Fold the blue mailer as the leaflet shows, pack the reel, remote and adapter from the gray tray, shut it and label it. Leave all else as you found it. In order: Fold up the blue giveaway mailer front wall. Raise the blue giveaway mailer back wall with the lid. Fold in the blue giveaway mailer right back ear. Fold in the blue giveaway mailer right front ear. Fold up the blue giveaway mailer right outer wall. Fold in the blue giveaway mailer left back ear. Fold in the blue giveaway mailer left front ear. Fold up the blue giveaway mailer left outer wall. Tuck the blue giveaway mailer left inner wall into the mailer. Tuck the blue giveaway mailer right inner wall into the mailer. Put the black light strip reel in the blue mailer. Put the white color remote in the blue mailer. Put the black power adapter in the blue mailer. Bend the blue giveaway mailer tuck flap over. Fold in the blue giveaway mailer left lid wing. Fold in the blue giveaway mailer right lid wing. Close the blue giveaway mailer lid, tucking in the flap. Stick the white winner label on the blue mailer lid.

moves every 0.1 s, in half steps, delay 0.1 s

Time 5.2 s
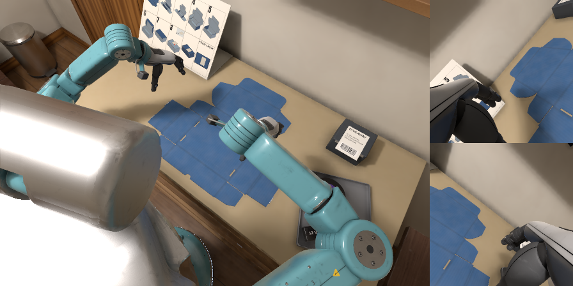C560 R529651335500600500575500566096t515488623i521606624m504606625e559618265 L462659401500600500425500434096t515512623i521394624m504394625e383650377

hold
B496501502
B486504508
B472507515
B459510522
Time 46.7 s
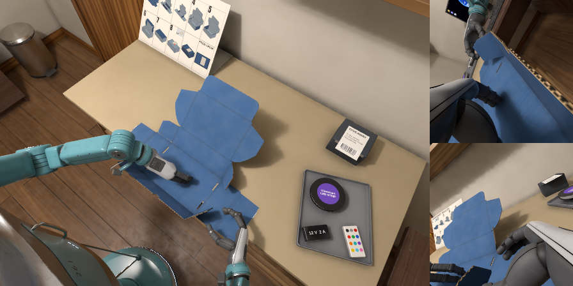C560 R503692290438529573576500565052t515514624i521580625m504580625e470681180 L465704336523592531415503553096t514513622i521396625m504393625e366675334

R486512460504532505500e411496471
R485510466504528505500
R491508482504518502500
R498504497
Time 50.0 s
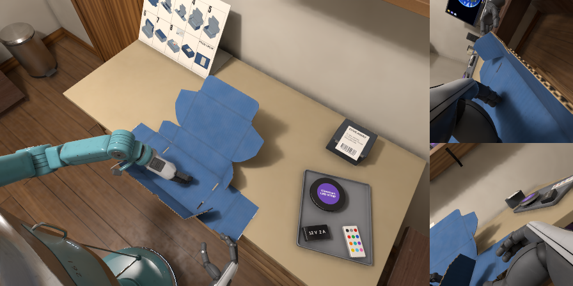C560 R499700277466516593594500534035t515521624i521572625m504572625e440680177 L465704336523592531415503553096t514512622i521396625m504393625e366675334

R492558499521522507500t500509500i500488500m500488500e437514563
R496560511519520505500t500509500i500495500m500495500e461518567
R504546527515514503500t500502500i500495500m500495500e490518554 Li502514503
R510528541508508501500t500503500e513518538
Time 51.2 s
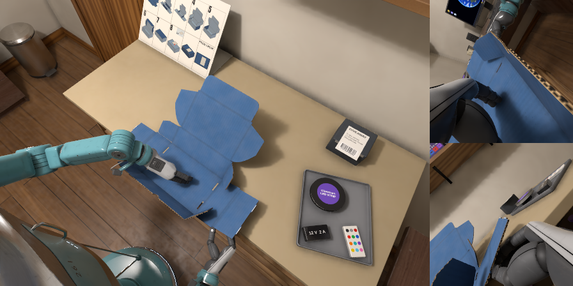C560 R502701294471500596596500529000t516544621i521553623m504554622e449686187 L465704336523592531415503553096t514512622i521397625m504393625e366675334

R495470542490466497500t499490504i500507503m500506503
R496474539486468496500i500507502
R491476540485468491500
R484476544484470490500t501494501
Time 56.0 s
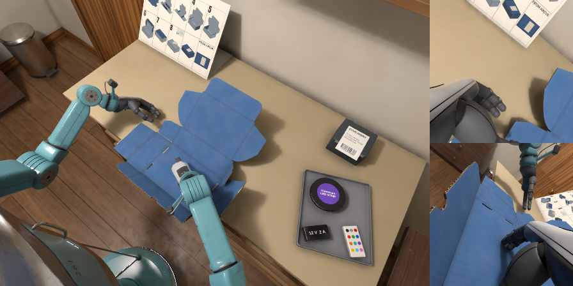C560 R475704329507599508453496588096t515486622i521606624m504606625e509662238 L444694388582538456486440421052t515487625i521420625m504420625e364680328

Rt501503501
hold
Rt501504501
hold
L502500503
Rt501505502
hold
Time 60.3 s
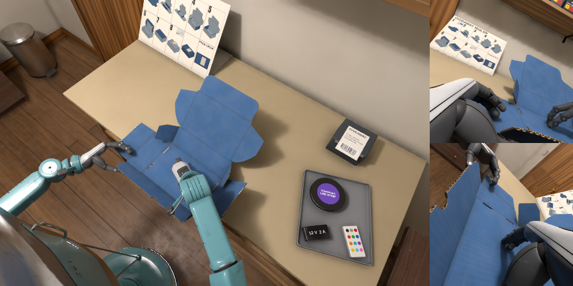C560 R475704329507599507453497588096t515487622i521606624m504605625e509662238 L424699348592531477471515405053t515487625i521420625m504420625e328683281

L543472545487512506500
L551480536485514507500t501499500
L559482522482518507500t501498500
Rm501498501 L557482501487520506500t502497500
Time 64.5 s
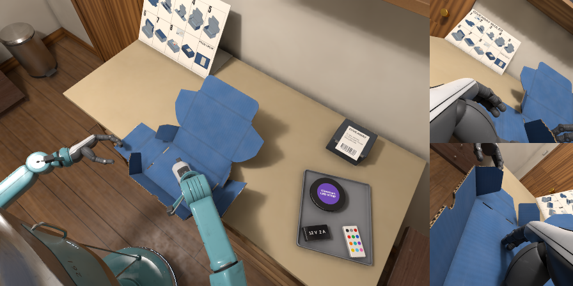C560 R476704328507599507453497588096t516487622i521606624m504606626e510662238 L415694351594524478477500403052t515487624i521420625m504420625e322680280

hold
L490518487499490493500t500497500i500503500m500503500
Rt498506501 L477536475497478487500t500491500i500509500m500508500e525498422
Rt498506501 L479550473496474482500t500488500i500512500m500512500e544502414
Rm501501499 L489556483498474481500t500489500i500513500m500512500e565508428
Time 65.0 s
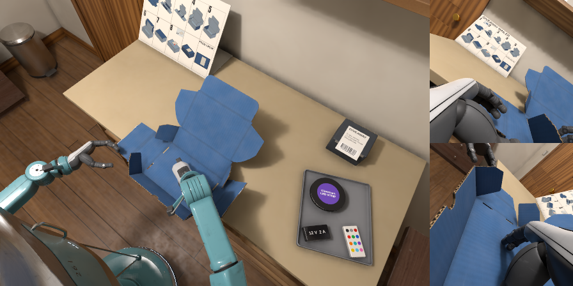C560 R476704328507599507453497588096t515488622i521606624m504606626e510662238 L411700347598516489489500401037t516480624i521428626m504427625e327680267

Rm501501499 L501560492499478480500t500491500i500512500m500512500e583514447
L512558498499482480500t500491500i500506500m500505500e584518471
L526544507500486484500t500492500i500505500m500505500e561518500
L536528520500492490500t500498499i500505499m500502499e535518521
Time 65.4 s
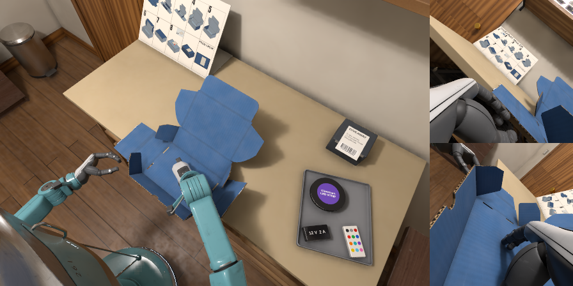C560 R476704328507600506453498588096t515488622i521606624m504607625e509662238 L413711347600502503503500400016t516468624i521439626m504437625e343684261

L542514530t501487496i500513496m500508498e513518538
L542504533t499500500i500501500m499500500e498514545
L530482522t500490497i500505498m500503499e484504528
Rm500500501 L519460508t499505502i500493502m500498501e473496511
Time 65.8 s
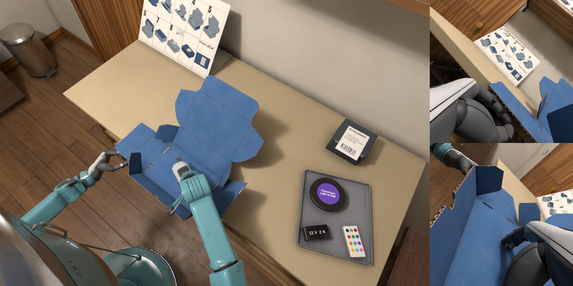C560 R476704328507600506453498588096t515487622i521606624m504607625e509662238 L421711353600500504504500400004t515462623i521446624m504441624e344686268

L522450503500506500500t500500501i500499500m500501500
L531450504500516500500t501492497i500504498m500504499
L537454509500526503500t500503501i500496501m500499501
L540460509501532507500i501493502m500498501
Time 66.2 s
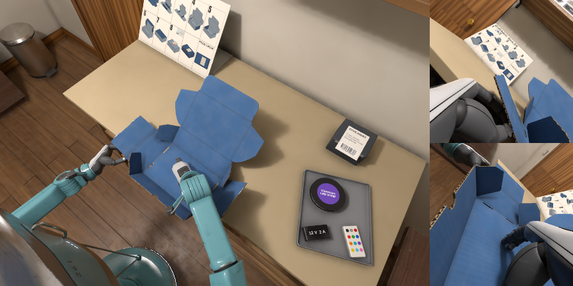C560 R476704329507599507453497588096t515487622i521606624m504607625e509662238 L427699353600501491491500400002t515460622i521444624m504442625e334686278

L543468506502534512500i500491503
L539474504503534513500t501505502i500498501
L541476500504532515500t501504502i500501500
Rm501499500 L547476495507528518500t502503501
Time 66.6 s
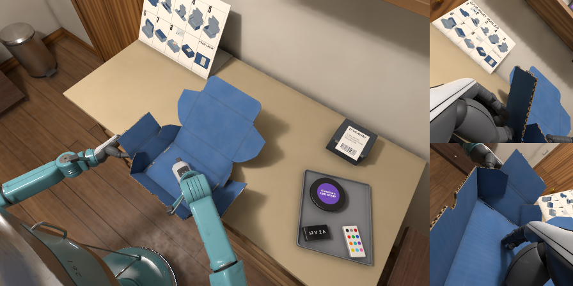C560 R476704329507599507453497588096t515488622i521606624m504607625e509662238 L435695353595510470470500405011t513466625i521439626m504441625e324680305

L550482486507520518500
L542490479502512516500t503501500
Rm502499500 L517502492489502512500
L492512512477496510500t503501500
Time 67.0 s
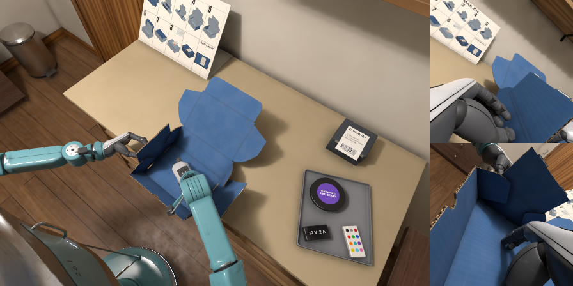C560 R476704329507600507453498588096t515487622i521606624m504607625e509662238 L442692350590520461461496408012t515467625i521440626m504441625e322667328

L474514528473498508500
L464512544476500509500t501500500
L458508556485504507500t500499500
L460502562497506505500
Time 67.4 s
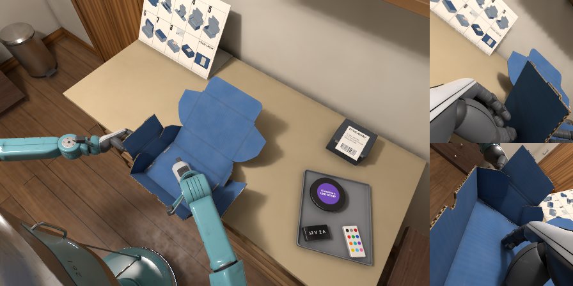C560 R476704329507600507453498588096t515487622i521606624m505607625e509662238 L435694358589518458462479410012t517467625i521440626m504441625e318661333

L474502541t499499500
Rm500498501
L500502503
hold
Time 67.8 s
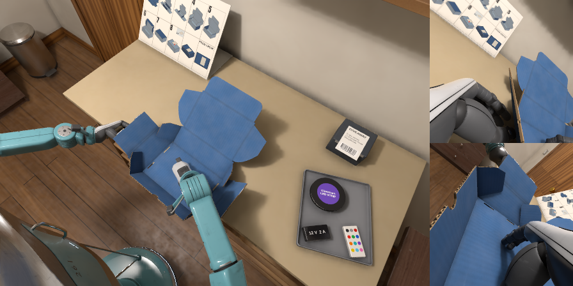C560 R476704329507600507453497588096t515487622i521606624m504607625e509662238 L431694363588519457460479410011t516466625i521440626m504441625e318660332

hold
R502496499t499514504i500492501m500495500 L493502533500502500500t499503500i500497500m500497500
R502470496502500503500t500519503i500487501m500490500 L484502566498506501500t499508500i500492500m500491500
R498428494501510504500t501518502i500485501m500488500 L479500583500506503500t500513500i500487500m500486500
R493402485497520505500i500488500m500488500 L476500583500506503500t500516500i500484500m500483500
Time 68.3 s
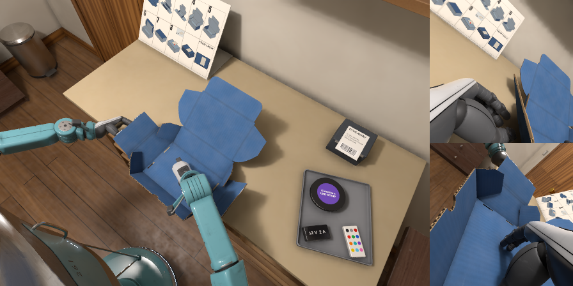C560 R476700328506600507454497589080t515502625i521595625m504599625e511660238 L429695372587520454458479412022t515471625i521435626m504435625e320661334

R489414473492538506500t500500499i500495500m500488500 L479502583500506503500t500518500i500482500m500483500
R484444464487552510500t500501500i500497500m500495500 L481502579500506503500t500518500i500482500m500483500
R482466458489560509500t500498500m499500500 L489502550t500518500i500483500m500483500
R480480452492562506500t501514500i500490500m500497500
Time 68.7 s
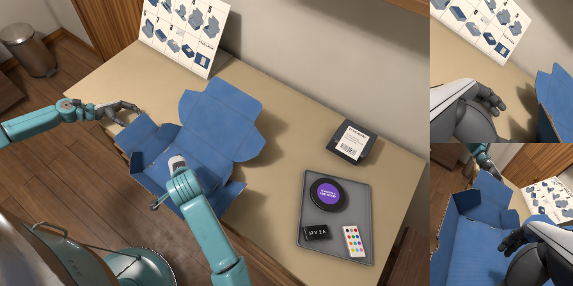C560 R473684322502600499483501598065t515507625i521587625m504588625e512659239 L424695389584521450455478414065t515493625i521412626m504413626e328662339

R476494447497564502500t500501500i500499500m500497500
R474504444500564500500t500508500i500495500m500495500
R471516441502562499500t499495500i500504500m500499500
R471524441506560498500e463538499
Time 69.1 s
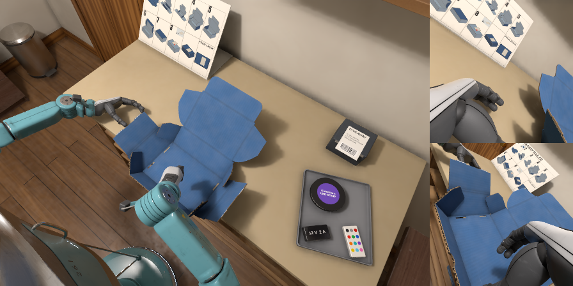C560 R468682310499600498529502596055t515513625i521581626m504585625e506665238 L424695389584521450455478414083t515502625i521405626m504404625e328662339

R480534462511546494500i500504500m500501500
R492542486514530489500
R499546498517522486500
R498544501517518486500
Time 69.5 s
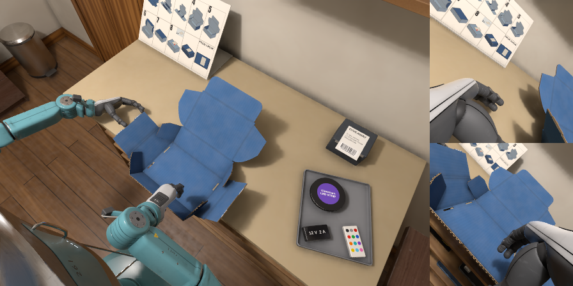C560 R465691304506599509558489581061t515509625i521585626m504585625e501672235 L424695389584521450455478414083t515502625i521405626m504404625e328662339

R497528500511512491500
R497512500
hold
hold
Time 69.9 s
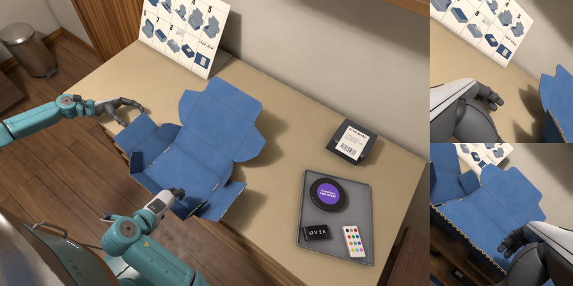C560 R465695304510599513561483577062t515509625i521585626m504585625e499674234 L424695389584521450455478414083t515502625i521405626m504404625e328662339

hold
hold
hold
L499500498
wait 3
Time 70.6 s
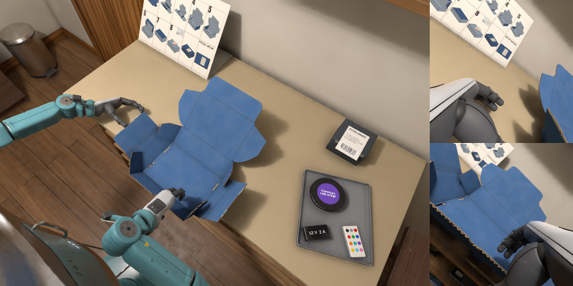C560 R465695304510599513561483577062t515509625i521585626m504585625e499674234 L424695389584521451455478414083t515502625i521405626m504404625e328662339

R498500497t500504500i500495500m500495500
R494500492
R491500489500502500500i500495500m500495500
R491498489t500504500i500495500m500495500
R494498492i500495500m500495500
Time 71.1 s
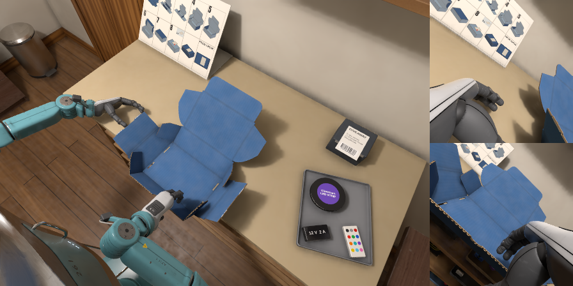C560 R464695303510599513562483577053t515512625i521580626m504580625e498674234 L424695389584521450455478414083t515502625i521405626m504404625e328662339

R498500497t500504500i500495500m500495500
Rt500504500i500495500m500495500
R501500502t500504500i500494500m500495500
R505498506t500505500i500494500m500495500
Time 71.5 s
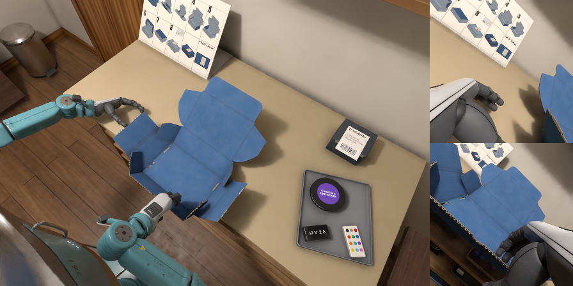C560 R463694302510599513562483577041t515517625i521573626m504573625e498674234 L424695389584521451455478414083t515502625i521405626m504404625e328662339

R509496511t500505500i500494500m500495500
R511494514t500506500i500494500m500495500
R510494513t500506500i500494500m500495500
R506496508t500506500i500494500m500495500
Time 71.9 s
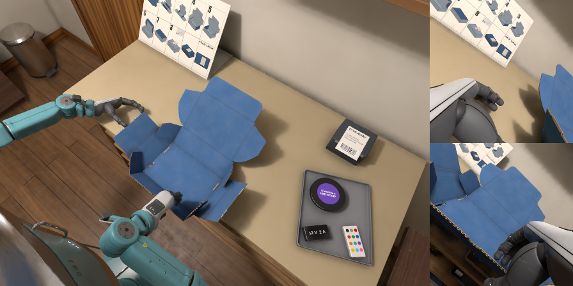C560 R465693304511599513562483577028t515523625i521566626m504567625e498674235 L424695389584521451455478414083t515502625i521405626m504404625e328662339

Rt500507500i500494500m500495500
Rt500506500i500494500m500495500
Rt500506500i500494500m500495500
Rt500507500i500494500m500495500
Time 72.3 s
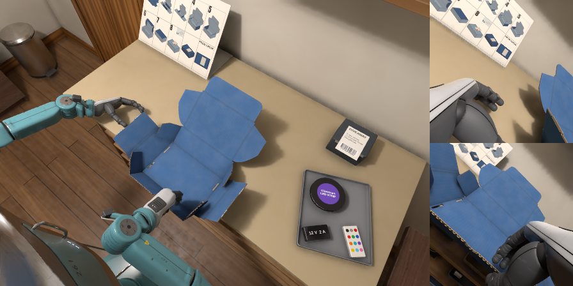C560 R466693305510599513562483577012t515531625i521558626m504560625e498673235 L424695389584521450455478414083t515502625i521405626m504404625e328662339

Rt500506500i500493500m500495500 L504502505
Rt500507499m500495499 L520504515500504500500
Rt500502499i500497499m500494500 L536504523500506500500
Rt500504499i499494498m500499500 L544504526500506500500e557502526
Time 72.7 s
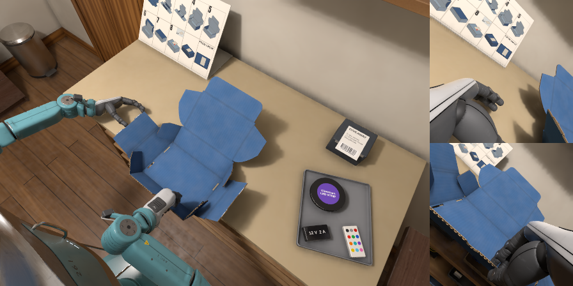C560 R466693305511599513562483577003t515536625i522554627m504555625e498673235 L426695391583521449453478414083t515502625i521405626m504404625e333663341

Rt502520493i498485494m500496498 L540504522500506500500
Rt504535484i498479490m500492495 L523500513
R502500503500502500500t506542477i498474486m501490493
R507502515500506500500t506539478m501491495e500494513
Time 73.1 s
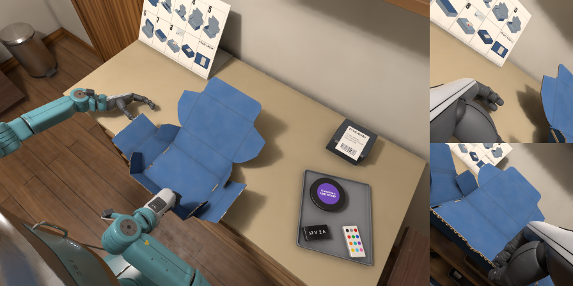C560 R466693305511598514562483576000t515538624i520550626m504551624e498673235 L433696395582521446450478416083t515502625i521405626m504404625e341663344

R510502523498508501500
R507502518
Rm500491495
R500502500500500500500
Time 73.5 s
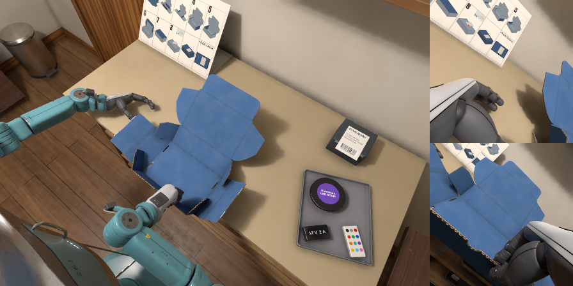C560 R467693308511599513565483574000t515539624i521550626m505552624e498673238 L433696395582521446451478416083t515502625i521405626m504404625e340663344

hold
R500504500
B503500500
B513500500
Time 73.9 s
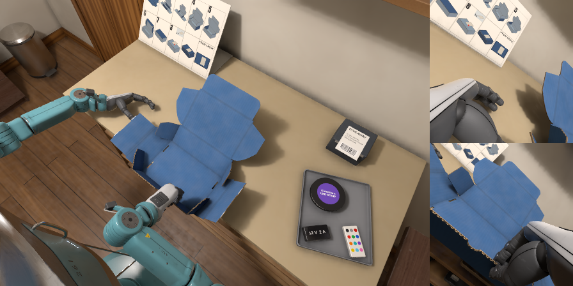C560 R467693308511598513565483574000t515539624i521550626m504552624e498673238 L433696395582521446451478416083t515502625i521405626m504404625e341663344

B527500500
B540500500
B544500500
B538500499
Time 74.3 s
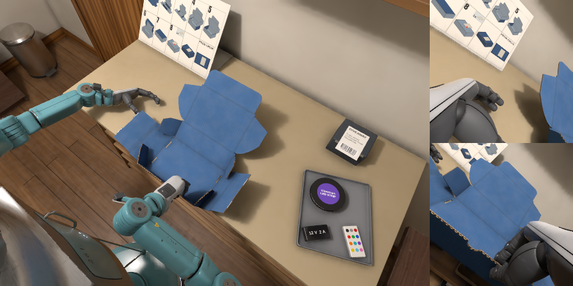C560 R475692319511598514565482574000t514539624i521550626m504552624e508673250 L441696405582521446451478416083t515502625i521405626m504404625e350663356

B524500499
hold
hold
hold
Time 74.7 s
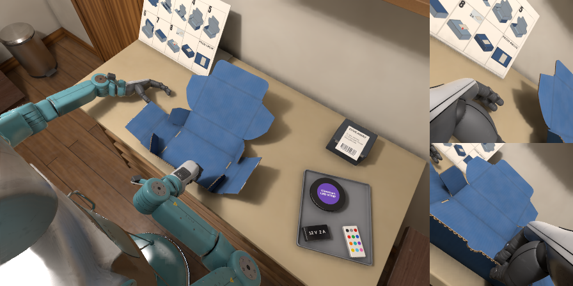C560 R481692326511598514565483574000t514540624i521550626m504553624e512673255 L447696412582521446450478416083t515502625i521405626m504404625e354663361

hold
hold
hold
R500506500500500500500 L472506487500490500500
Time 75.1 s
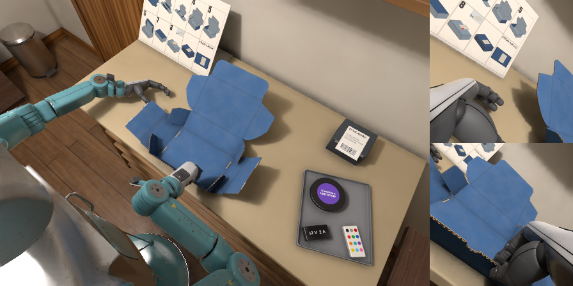C560 R481692325511598514565482573000t514540624i521550626m504553624e511673254 L446696412582521446450478416083t515502625i521405626m504404625e354663361

R500510500 L448512473500482500500
R500516500 L456512461497484500500
R500522500 L489508460494490499500
L528506465493498501500
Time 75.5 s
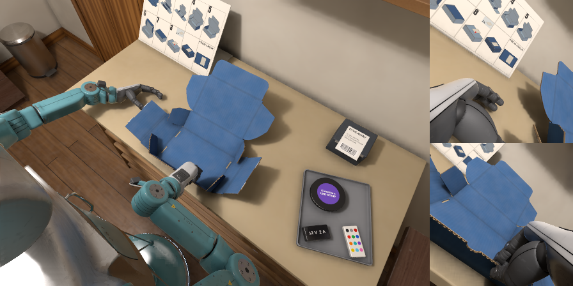C560 R481692325512598515565481573000t514539624i521550626m504553624e511673254 L439698406587521454459477412083t515502625i521405626m504404625e341663354

L556504471490506503500
L571502477488510502500
R504520502494500502500 L572498484487512503500
R507520509488500507500 L560490483483512508500
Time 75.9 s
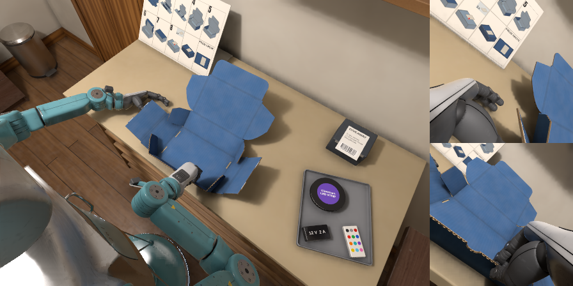C560 R481693325512598515565481573000t514539624i521550625m504552624e511673254 L450698399584518450456470415083t515502625i521405626m504404625e348664358

R514520517480500513500 L546482481480512513500e524462543
R516522520474500516500 L538482480480510516500
R516524520474500516500 L539488482480510516500
R516524520474500516500 L542494479482508512500t501500500
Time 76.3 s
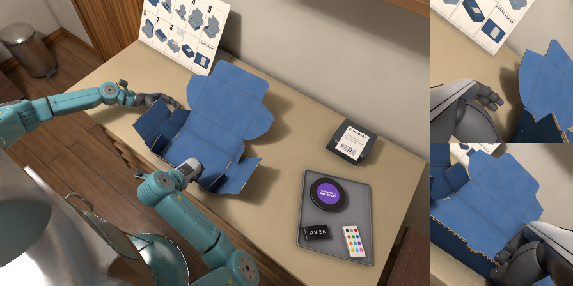C560 R482692328503600503566496575000t513539624i521549625m504552623e511671259 L460694394578518440453455425083t514502625i521405626m504404625e354657366

R514526517477500516500 L542498479485504510500t502500499
R507526509483500511500 L527500489489502506500
hold
hold
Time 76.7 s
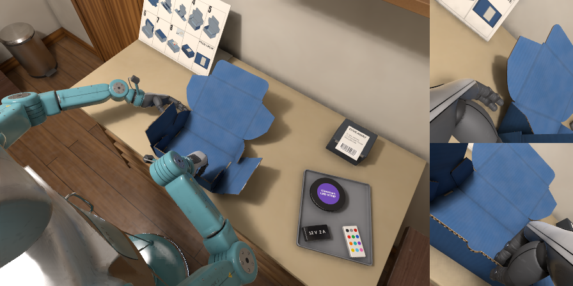C560 R484692330495599490566511574000t513538624i521549625m504551623e510670262 L466694391575516436453445431083t515503624i521405626m504404625e358656368

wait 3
L502502503t501499501
hold
L502504503
hold
hold
L502502503
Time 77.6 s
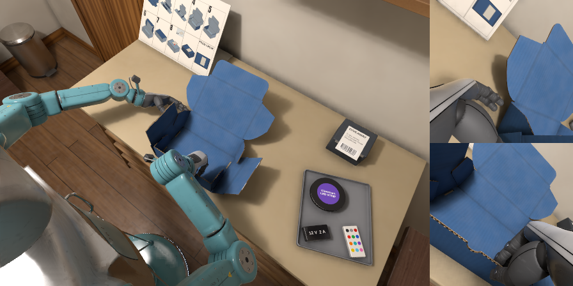C560 R484692330495599490566511574000t513538624i521549625m504551623e510670262 L466694391575516436453445431083t515503624i521405626m504404625e359656368

L508504507500504500500
L520506512500514500500
L526508513500524500500
L524506504498530501500
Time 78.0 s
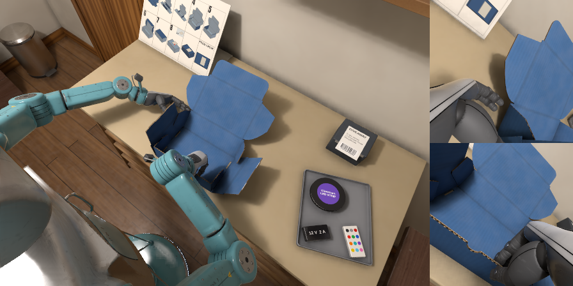C560 R484692330495599490566511574000t513538624i521549625m504551623e510670262 L469694392569515429446445436084t515503624i521405626m504404625e366657368

L519504498498532501500
L519502495499532498500
L511498488499528498500
L498490478500518500500
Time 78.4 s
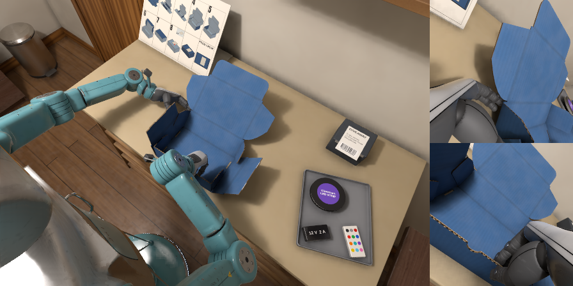C560 R484692330495599490566511574000t513538624i521548625m504551623e510670262 L471694390551514415433445451083t515502625i521405626m504404625e381656369

L488486476502508499500
L486486476502504499500
L488482476
L488480476499500498500
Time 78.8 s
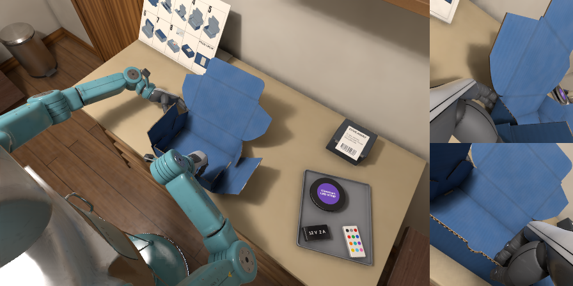C560 R484692330495599490566511574000t513538624i521548625m504551623e511670262 L468690385547515413430446453084t515502625i521403625m504403625e374656370

L488478476498496497500i499502500e453494502
L490476477496494498500
L492482481496494498500t500497500i500502500
L497492490t500493501i500503501
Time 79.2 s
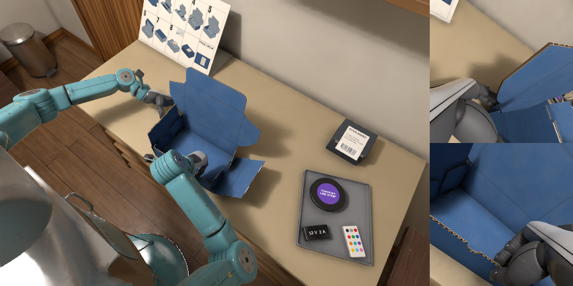C560 R484692330494599490566511574000t513538624i520548625m504551623e510670262 L466686380551513415431446451084t515501625i521404625m504399625e365655370

hold
L503500500498500501500
hold
hold
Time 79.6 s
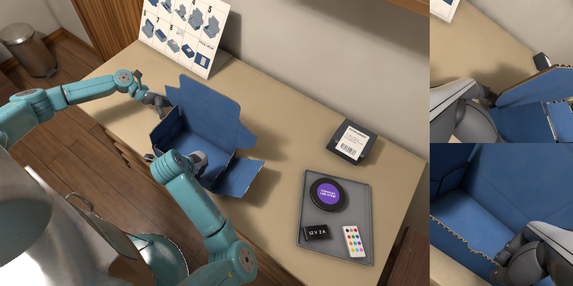C560 R484692330494599490566511574000t513538624i520548625m504551623e510670262 L465686380551513415432446451079t515496625i521406626m504399625e364655370

L516498495499494496500
L530496489499488493500
L535498483498486494500m500505500
L535504480498486497500i500501500
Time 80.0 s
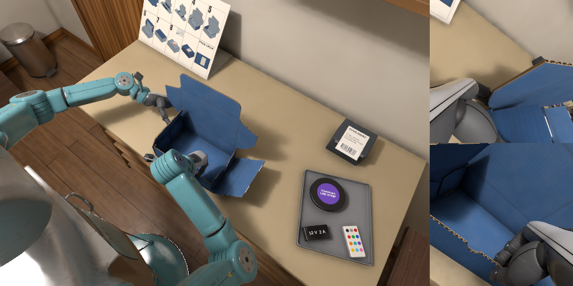C560 R484692331495599490566511574000t513538624i520548625m504551623e510670262 L470685378557511418433448446077t513496625i521407626m504403625e364656369

L532518479497486500500
L526528482496486501500
L514534486502484503500t500497500i500501500
L505534491512484506500t499498500
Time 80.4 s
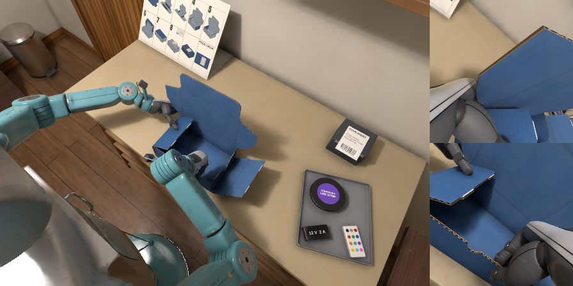C560 R484692331494599490566511574000t513538624i520548625m504551623e510670262 L475690374566512425440448439075t516496625i521408626m504404625e363659367

L499528496522482508500t498500499i500499499
R502524499 L496522498526482510500t497502499i500498499
L492514499523484510500t498500500
L489510499522488508500i501500500m500502500
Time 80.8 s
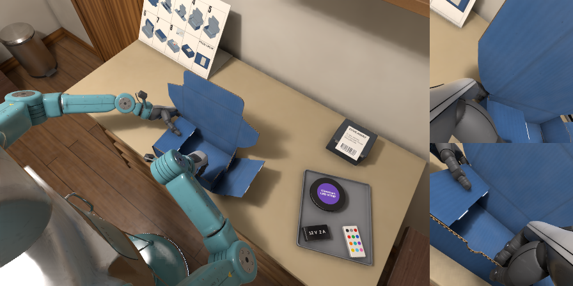C560 R484692331494599490566511574000t513538624i520548625m504551623e510670262 L474693374572526435450455426078t519498625i521407625m504404625e359653370

L490510500518492506500i500501500
L496508501510496503500e494490505
Lt495501499e498496501
hold
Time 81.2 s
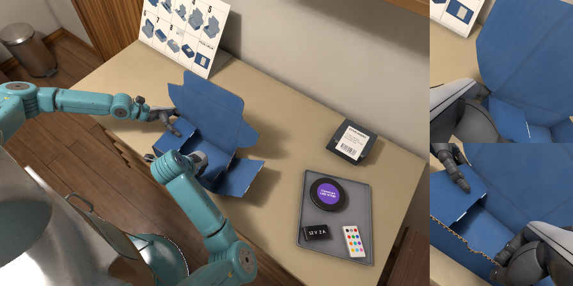C560 R484692331494599490566511574000t513538624i520548625m504551623e510670262 L473693374574532440453460421076t520496625i521407625m504404625e357649371

Li500499500
R502522499t504525490i499485493m500495498 L498508501
R502518499t501504499i500497499m500499500
R500514500t500499500i500501500m500501500
R500510500t500499500i500501500m500502500
